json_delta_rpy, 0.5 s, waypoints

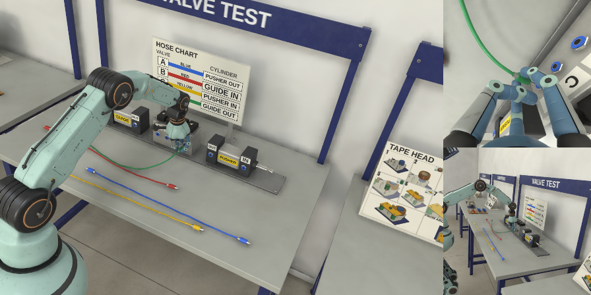R 631 -63 75, 13 0 -99, 99 0 13, 21, tips 0 24 112, 14 7 150, -14 6 150. Base. Camera -435 -690 1032, 74 30 -60, 45 -89 11

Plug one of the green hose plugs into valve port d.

{"arm": {"position": {"x": 5.3, "y": -1.1, "z": -1.1}, "rotation": {"roll": -0.1, "pitch": 0.8, "yaw": 1.6}, "grip": 0.04, "thumb": {"thumb_x": 0.0, "thumb_y": -0.1, "thumb_z": 0.1}, "index": {"index_x": -4.5, "index_y": -1.1, "index_z": -2.2}, "middle": {"middle_x": 4.6, "middle_y": -0.7, "middle_z": -2.1}}, "base": {"forward": -0.2, "left": 0.1, "turn_left": 0.0}}
